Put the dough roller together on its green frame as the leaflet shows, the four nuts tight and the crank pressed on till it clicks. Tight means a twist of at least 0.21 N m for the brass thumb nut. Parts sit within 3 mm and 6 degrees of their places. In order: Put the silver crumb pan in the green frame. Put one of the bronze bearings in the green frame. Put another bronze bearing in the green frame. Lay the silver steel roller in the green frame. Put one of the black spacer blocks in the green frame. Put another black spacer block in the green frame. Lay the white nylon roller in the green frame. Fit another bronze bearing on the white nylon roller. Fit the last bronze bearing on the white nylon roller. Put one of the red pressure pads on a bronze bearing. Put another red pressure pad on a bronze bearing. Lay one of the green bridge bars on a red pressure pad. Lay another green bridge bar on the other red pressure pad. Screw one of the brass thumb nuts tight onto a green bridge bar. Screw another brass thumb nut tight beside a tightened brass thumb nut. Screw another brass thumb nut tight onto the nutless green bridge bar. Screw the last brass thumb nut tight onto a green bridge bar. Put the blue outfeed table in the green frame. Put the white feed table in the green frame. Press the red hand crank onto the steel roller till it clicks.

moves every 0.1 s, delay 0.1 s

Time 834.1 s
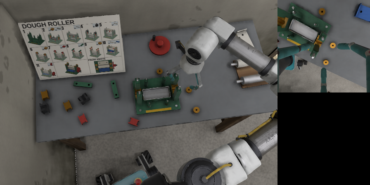C571 R553743349500600503600500504078t500454699i539523700m461523700e625679296

R573502508499531500500
R574514510500534500500
R574519511500536499500
R574520510500538499500
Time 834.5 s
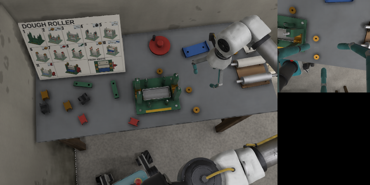C571 R582746353500600502592501461078t500454699i539523700m461523700e632678281

R575521508500539500500
R576522508500539500500
R576523508500538500500
R575523508500537499500e504522487
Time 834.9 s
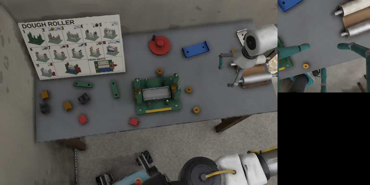C571 R605753356500600501569501428078t500454699i539523700m461523700e635676272

R575523508500536499500
R576524508500534500500
R576527508500531500500
R563529507500524499500
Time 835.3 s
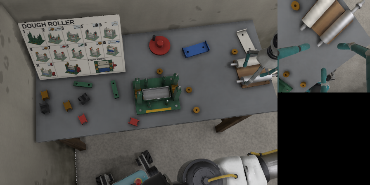C571 R631762359499600500535500406078t500454699i539523700m461523700e635682270

R547529507501518499500
R528527505501511499500
R514522502
R504513500
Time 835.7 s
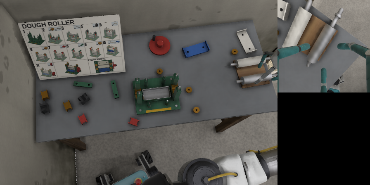C571 R644772362499600500519500402078t500454699i539523700m461523700e634682273

hold
R499500499500500499500
Re499513501
Re499513501
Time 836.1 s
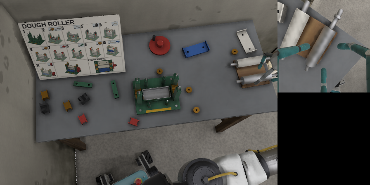C571 R644774362500600500518500402078t500454699i539523700m461523700e634682274

hold
Re499511501
Re499510501
Re499510501
Re499510501
R498498499
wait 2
R498509499
